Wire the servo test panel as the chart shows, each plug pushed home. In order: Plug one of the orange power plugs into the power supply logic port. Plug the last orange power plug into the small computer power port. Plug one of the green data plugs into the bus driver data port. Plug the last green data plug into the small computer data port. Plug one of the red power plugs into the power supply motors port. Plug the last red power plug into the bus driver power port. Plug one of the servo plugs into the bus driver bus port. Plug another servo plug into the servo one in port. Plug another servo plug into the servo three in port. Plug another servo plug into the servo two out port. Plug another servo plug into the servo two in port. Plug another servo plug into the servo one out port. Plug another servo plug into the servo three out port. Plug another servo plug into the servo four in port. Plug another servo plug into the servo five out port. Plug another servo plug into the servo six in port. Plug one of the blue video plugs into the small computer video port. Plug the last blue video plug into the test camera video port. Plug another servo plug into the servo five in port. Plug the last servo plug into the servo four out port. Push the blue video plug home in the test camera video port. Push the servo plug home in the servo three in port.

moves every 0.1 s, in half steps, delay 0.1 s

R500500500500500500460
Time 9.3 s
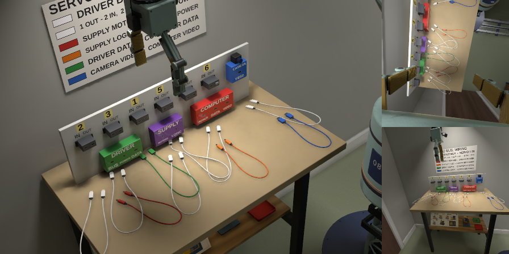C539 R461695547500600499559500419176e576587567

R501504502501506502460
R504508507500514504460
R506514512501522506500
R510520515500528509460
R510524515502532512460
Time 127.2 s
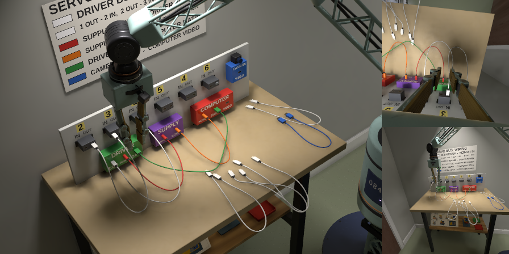C539 R437748548494600505416498445030e554625563

R604490491499506494500
R601492490499506494500
R606494492499506494500
R610500490497506495500
R605518490497506495500
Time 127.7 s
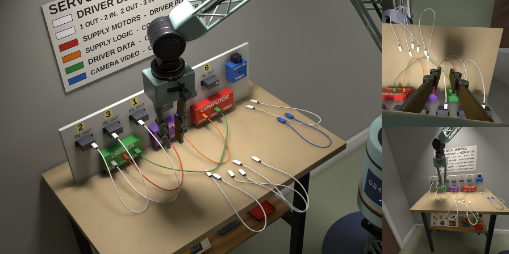C539 R469746545494600505413498451030e577610564

R596540490499506494500
R577566492
R560584494499504494500
R538592496
R525588496498504496500
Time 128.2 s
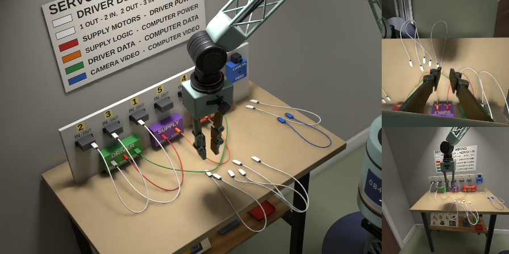C539 R493759543496600504411498455030e587605563

R514570497
R509546500
R504522500
hold
hold
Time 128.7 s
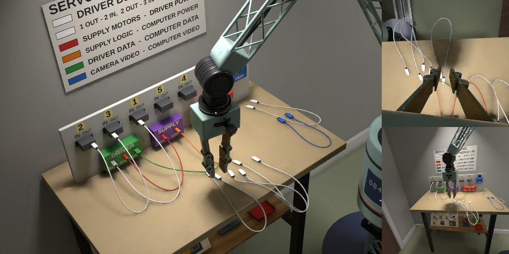C539 R497776542497600504410499456030e580609561

hold
R500500500
R502508499500500500483
R502524499
R502542499
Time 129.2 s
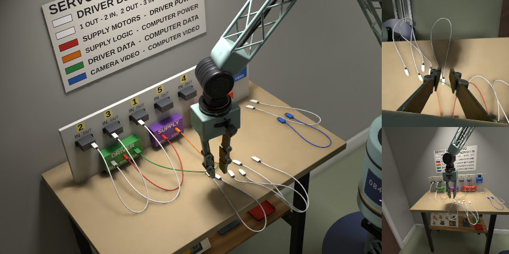C539 R497777542497600503410499456024e580609561

R506556499
R507560501
R503552501
R500536500
R502522499
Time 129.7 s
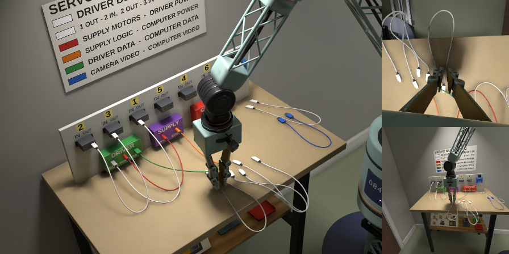C539 R498791542498600504410500456013e571614558

R502510499
hold
hold
R500506500500500500493
R500506500500500500493
R500506500500500500493
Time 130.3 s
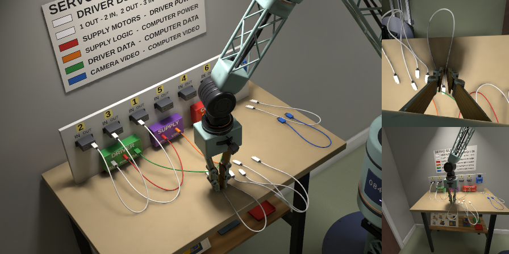C539 R498792542497600503410499456013e570615558

R500504500500500500495
hold
hold
hold
hold
R493498483500502500500
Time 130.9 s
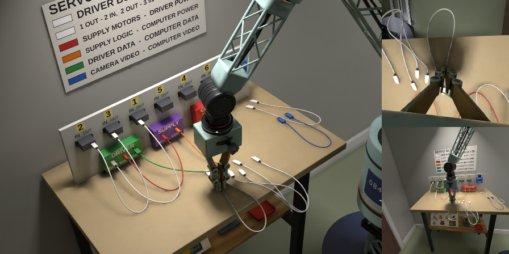C539 R498793542498600503410499456003e570615558

R486496464500506500500
R481496456502516499500
R480496457500526500500
R481496460498528501500
R485498463498526501500
